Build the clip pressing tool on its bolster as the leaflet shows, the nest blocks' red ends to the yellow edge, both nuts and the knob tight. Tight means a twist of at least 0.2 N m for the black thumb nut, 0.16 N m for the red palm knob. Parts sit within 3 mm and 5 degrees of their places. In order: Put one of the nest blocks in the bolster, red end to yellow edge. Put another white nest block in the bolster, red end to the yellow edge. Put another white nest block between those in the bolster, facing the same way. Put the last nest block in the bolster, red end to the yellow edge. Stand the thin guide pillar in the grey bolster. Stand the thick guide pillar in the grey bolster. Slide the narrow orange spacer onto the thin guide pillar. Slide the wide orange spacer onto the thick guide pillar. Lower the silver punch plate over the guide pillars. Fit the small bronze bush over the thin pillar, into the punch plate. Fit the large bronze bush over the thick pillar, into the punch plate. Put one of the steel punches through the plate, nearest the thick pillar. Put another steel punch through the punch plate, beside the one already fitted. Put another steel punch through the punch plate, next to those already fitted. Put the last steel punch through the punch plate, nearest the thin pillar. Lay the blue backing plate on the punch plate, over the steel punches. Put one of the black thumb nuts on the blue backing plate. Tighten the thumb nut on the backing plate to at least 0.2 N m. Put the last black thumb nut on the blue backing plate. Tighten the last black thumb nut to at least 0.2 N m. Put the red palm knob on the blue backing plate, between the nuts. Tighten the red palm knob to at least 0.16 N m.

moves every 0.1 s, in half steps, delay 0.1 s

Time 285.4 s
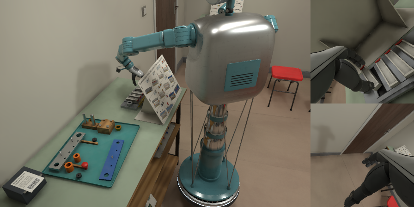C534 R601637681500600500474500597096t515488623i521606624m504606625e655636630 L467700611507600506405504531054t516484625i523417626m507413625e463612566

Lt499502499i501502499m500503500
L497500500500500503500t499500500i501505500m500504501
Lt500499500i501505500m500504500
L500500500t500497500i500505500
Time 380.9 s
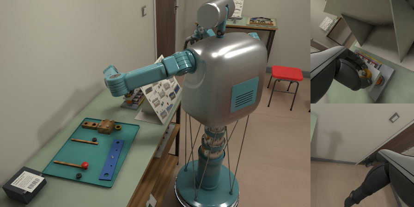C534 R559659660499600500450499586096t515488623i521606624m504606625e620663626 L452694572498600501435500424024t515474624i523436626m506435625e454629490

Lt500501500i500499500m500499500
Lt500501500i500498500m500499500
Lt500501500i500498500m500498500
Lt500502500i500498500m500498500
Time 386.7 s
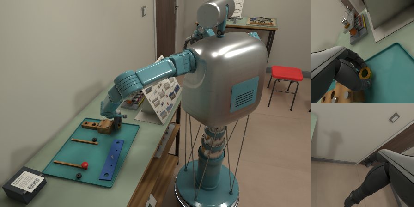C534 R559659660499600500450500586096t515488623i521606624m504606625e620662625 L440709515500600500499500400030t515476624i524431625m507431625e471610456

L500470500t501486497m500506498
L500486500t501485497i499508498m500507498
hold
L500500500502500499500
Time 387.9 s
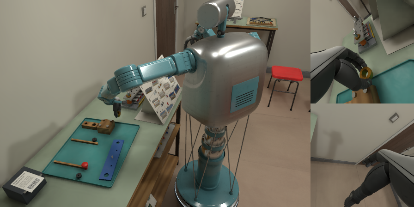C534 R559659660499600500450499586096t515488623i521606624m504606625e620662625 L440695528500600500496500400029t515476624i524431625m507432625e470604458

L496480628500508500500
L503476628500510500500
L509476626501510502500
L516476626501510502500
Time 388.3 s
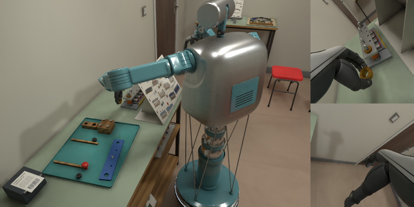C534 R559659660499600500450499586096t515488623i521606624m504606625e620662625 L439690558500600499488499401029t515476624i524431625m507432625e457616476

L525478625500510500500
L531478623500510500500
L541478619503512500500
L549480617503512500500e489526599
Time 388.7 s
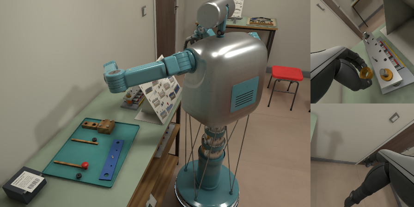C534 R559659660499600500450499586096t515488623i521606624m504606625e620662625 L444686582501600499481499402029t515476624i524431625m507432625e453625491

L557480614501512502500e494518605
L562478613501512502500e503514606
L572482604500512500500e511512601
L578484592500512500500e516508592
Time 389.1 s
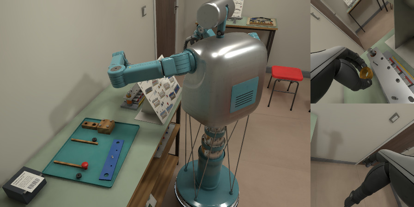C534 R559659660499600500450499586096t515488623i521606624m504606625e620663626 L457681610500600499471500404029t515476624i524431625m507432625e453630519

L569490569501510502500e517506572
L551492547501506502500e512502548
L527496525
L510498507502502499500
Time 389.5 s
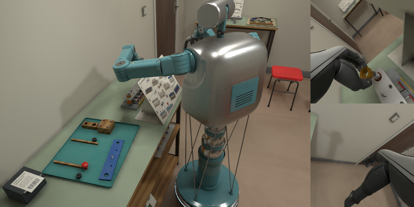C534 R559660660499600500450500586096t515488623i521606624m504606625e620663626 L470679622500600499465499406029t515476624i524431625m507432625e455631529

hold
hold
hold
hold
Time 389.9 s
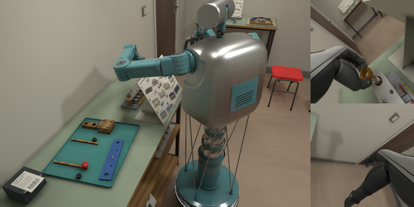C534 R559659660499600500450499586096t515488623i521606624m504606625e620663626 L471679623500600500465500406029t515476624i524431625m507432625e455631530

L498510497
L495520493
L495524493498500501500
L498522497
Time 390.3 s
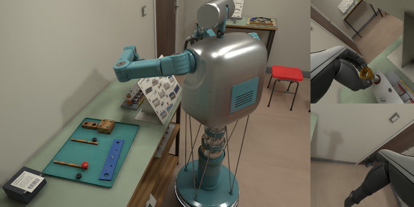C534 R559659660499600500450499586096t515488623i521606624m504606625e620663626 L470682622500600500465500406029t515476624i524431625m507432625e455632529

L500520497
L499518498
L500510500
hold
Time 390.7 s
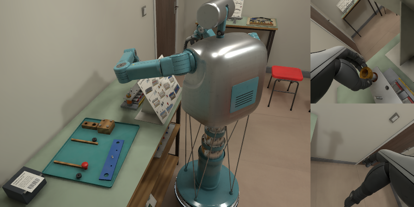C534 R559659660499600500450500586096t515488623i521606624m504606625e620663626 L470686622500600499465499406029t515476624i524431625m507432625e456634529

L500500500
hold
L500502500
L501516502
L501530502
L501536502
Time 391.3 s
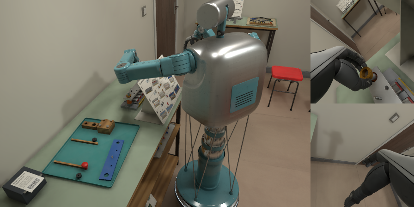C534 R559659660499600500450499586096t515488623i521606624m504606625e620663626 L470687622500600499465499406029t515476624i524431625m507432625e456634530

L501530502
L500518500
hold
hold
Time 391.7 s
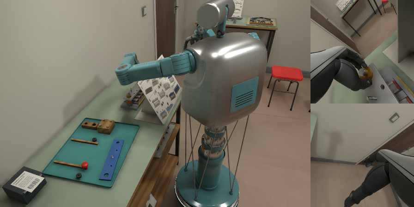C534 R559659660499600500450500586096t515488623i521606624m504606625e620663626 L470694622500600499465499406029t515476624i524431625m507432625e457637530

hold
Lt501493499i499504499m500503499
Lt500499500i500501500m500501500
Lt500501500i500499500m500499500
Lt500501500i500498500m500498500
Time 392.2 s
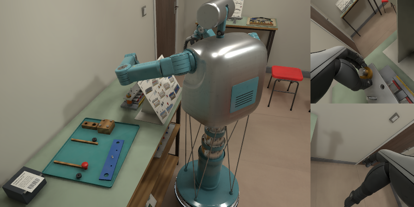C534 R559659660499600500450499586096t515488623i521606624m504606625e620663626 L470694622500600499465499406031t515477624i524431625m507432625e457637530

Lt500501500i500498500m500497500
Lt500502500i500497500m500497500
Lt500506500i500493500m500493500
hold
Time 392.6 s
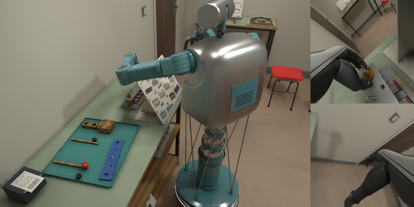C534 R559659660499600500450499586096t515488623i521606624m504606625e620663626 L470693622500600499465499406035t515478625i524428626m507428625e457637530

hold
hold
hold
hold
L500488500
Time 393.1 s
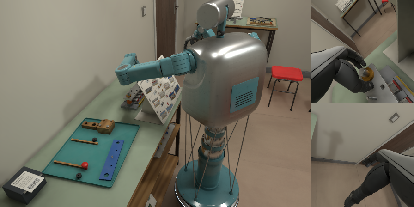C534 R559659660499600500450499586096t515488623i521606624m504606625e620663626 L470693622500600499465499406046t515484624i524422625m507423625e457637530

L500464500
L496442491500498500500
L491434477500496500500
L480446448502490499500e478468442
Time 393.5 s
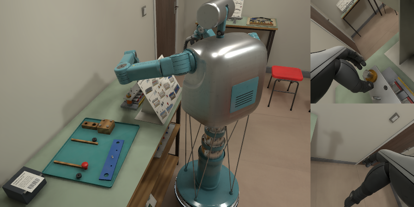C534 R559660660499600500450500586096t515488623i521606624m504606625e620663626 L470685621499600499466499406046t515484624i524422625m507423625e455633527

L468474414502484499500e477472406
L459492391500482500500e482474382
L456498384500480500500
L453498383502480499500
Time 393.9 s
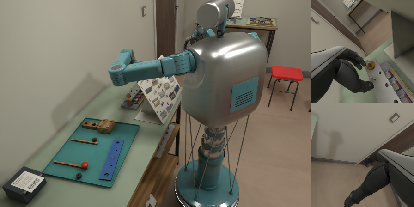C534 R559659660499600500449500586096t515488623i521606624m504606625e620663626 L463679602499600501477501403046t515484624i524422625m507423625e451627504

L452500385502480499500
L452502385500480500500
L453500383500480500500
L455502382500480500500
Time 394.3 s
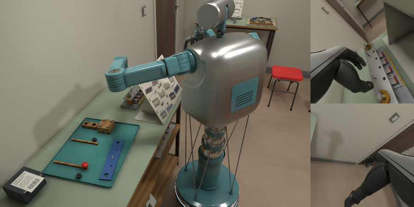C534 R559659660499600500450500586096t515488623i521606624m504606625e620663626 L454679580499600502490502401046t515484624i524422625m507423625e454620485

L456506384502480499500
L456518387502480499500
L455532389500480500500e542462443
L455540389500480500500e539474452
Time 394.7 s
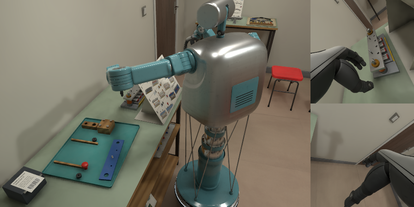C534 R559659660499600500450499586096t515488623i521606624m504606625e620663626 L444681556499600503505503400046t515484624i524422625m507423625e463608466

L456538391502482499500e539484455
L461538390502482499500e539496458
L462536389500480500500e540508459
L462538392500480500500
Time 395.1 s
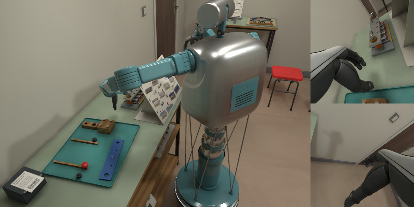C534 R559659660499600500450499586096t515488623i521606624m504606625e620663626 L435689532499600504519504402046t515484624i524422625m507423625e472604456

L461540398500482500500
L469544419500486500500
L482550451500492500500
L493540480
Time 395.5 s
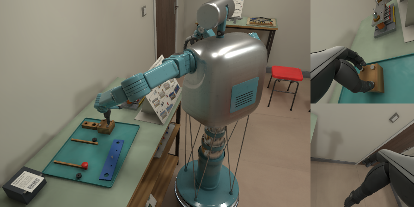C534 R559659660499600500449499586096t515488623i521606624m504606625e620663626 L427699510499600505533505406046t515484624i524422625m507423625e479612449

L498520494
hold
hold
hold
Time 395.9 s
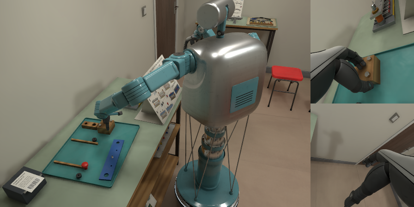C534 R559659660499600500450499586096t515488623i521606624m504606625e620663626 L426703508498600505534505406046t515484624i524422625m507423625e479614449

Lt501501500i500498500
Lt500507501i498492501m499510495
Lt500517501i495482501m498525480
Lt500524499i494480499m499531461
Lt500521498i494482497m500520462
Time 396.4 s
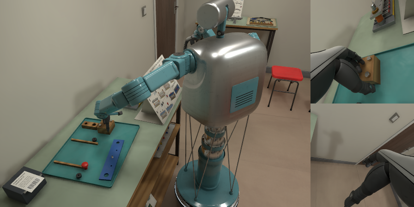C534 R559659660499600500450499586096t515488623i521606624m504606625e620663626 L426703508498600505533505406055t515496626i521408627m505442612e479614449

Lm501509475
Lm501502487
hold
Lm500500496
